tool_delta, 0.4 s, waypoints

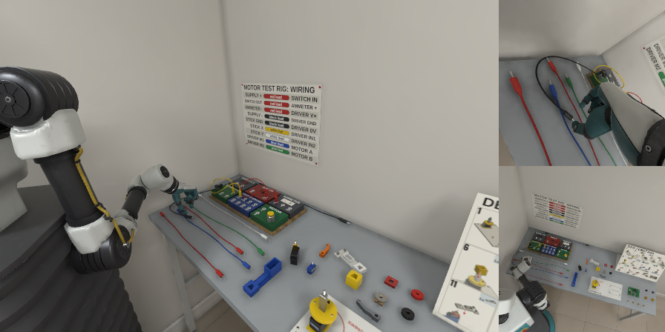R -286 533 818, 17 98 -6, 32 0 95, 18, tips 15 24 125, 15 70 125, 6 43 74, -10 40 66, -21 39 59. Base. Camera 580, -3 41 91, 100 7 0

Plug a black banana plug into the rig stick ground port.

R503500518500500500492t500506500i500496500m500500500r500500500l499500500 B500500500
